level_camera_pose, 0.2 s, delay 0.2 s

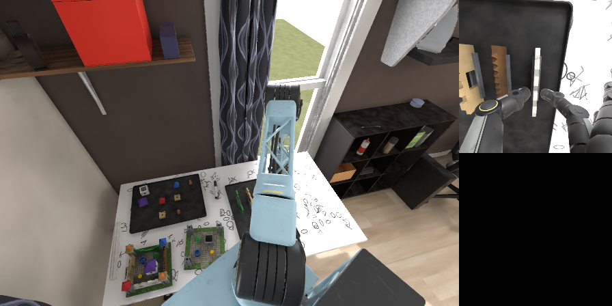R 269 1106 716, 0 100 0, 97 0 25, 19, tips 0 -22 175, 30 124 157, 0 20 178, -30 125 157. Base. Camera 1164, 0 72 69, 100 0 0
R567776429500600500597500525019t500500500i500500500m500500500r500500500 B500500500

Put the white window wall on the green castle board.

R567777429500600500597500525017t500500501i500499500m500499500
